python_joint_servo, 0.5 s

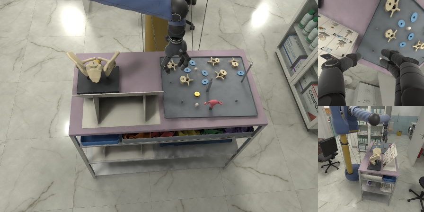R joints 18 85 -25 128 -83 -12 52, 500 -534 1111, 11 1 -99, 22 97 3, 52, tips 0 -38 177, 15 37 178, -15 36 178. Torso joints 938. Base. Camera 1033 -1204 2159, -34 38 -86, 66 75 6
arm.servo_j([0.318, 1.480, -0.435, 2.242, -1.442, -0.209, 0.909])
arm.gripper.move(0.052)
arm.move_thumb(0.000, -0.038, 0.177)
arm.move_index(0.015, 0.037, 0.178)
arm.move_middle(-0.015, 0.036, 0.178)
torso.move(0.938)
base.move(0.000, 0.000, 0.000)

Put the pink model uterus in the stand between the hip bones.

arm.servo_j([0.600, 1.411, -0.708, 2.201, -1.478, -0.245, 0.897])
arm.move_middle(-0.015, 0.037, 0.178)
